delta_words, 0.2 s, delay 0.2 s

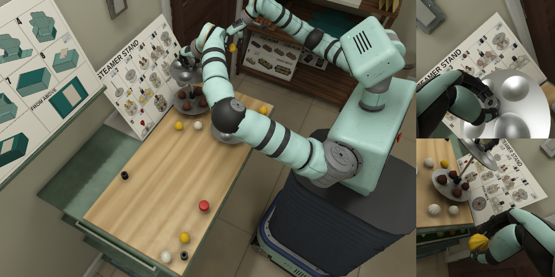R 109 783 1046, 0 100 0, -99 0 -17, 27, tips 12 18 105, 21 57 106, 5 57 106. L -53 725 853, 6 99 13, 90 0 -44, 17, tips 11 -24 104, 20 -55 105, 5 -54 105. Base. Camera 1795, 1 81 59, 100 -1 0

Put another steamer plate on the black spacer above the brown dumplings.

R right 0 close 15t500509499i499497499m500494498 L right 1 down 11 near 1 tipaway 1 close 15t501486496i499509498m500506498 B500500500
